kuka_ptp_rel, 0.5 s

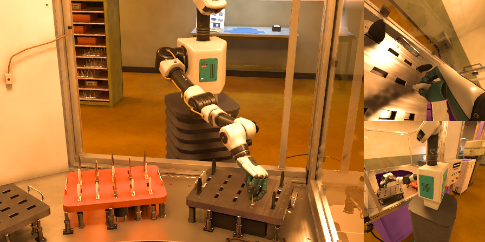R joints 61 -13 34 1 -54 -35, 734 -68 123, 21 -19 -96, 78 62 5, 2, tips 16 39 125, 24 55 126, 6 56 126, -10 43 56, -22 42 51. Torso joints 460. Base. Camera 1911 -667 879, -90 26 -35, 28 96 0

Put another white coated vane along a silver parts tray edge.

PTP_REL {A1 0.23, A2 0.14, A3 -0.89, A4 0.64, A5 0.89, A6 -0.80}
GRIP(0.0)
SET_thumb({thumb_x -1.3, thumb_y -7.9, thumb_z 3.1})
SET_index({index_x 1.1, index_y 4.1, index_z 1.9})
SET_middle({middle_x 0.5, middle_y 3.8, middle_z 2.6})
